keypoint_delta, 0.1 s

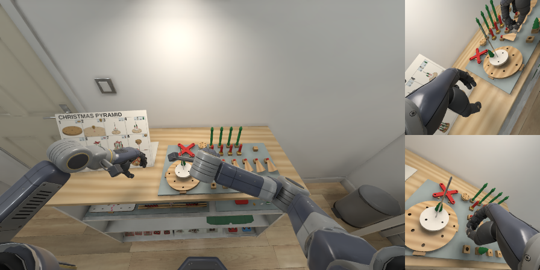R 5 487 337, -6 99 9, 22 -8 97, 3, tips 16 39 123, 23 55 125, 5 60 125, -10 42 56, -22 42 51. L -262 468 310, 0 100 0, -44 0 -90, 40, tips 15 -19 124, 24 -74 125, 6 -74 125, -10 -40 66, -21 -39 59. Base. Camera 620, 0 67 74, 100 0 0

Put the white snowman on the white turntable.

R474504505504499507504499498t499510496i499496499m500491496r500500500l501499501 L500500500498500496502500504t500500500i500501500m500501500r500500500l500500500 B500500500
